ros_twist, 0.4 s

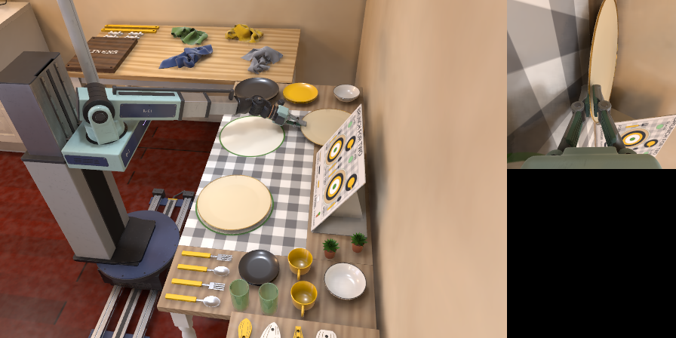R 808 316 24, 92 -1 -39, 39 -1 92, 4. Camera 855 -1214 1181, -13 72 -68, 99 14 -4

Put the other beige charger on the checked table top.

twist: {linear: {x: -0.008, y: 0.001, z: 0.041}, angular: {x: -0.01, y: -0.17, z: 0.00}}
gripper: {position: 0.000}
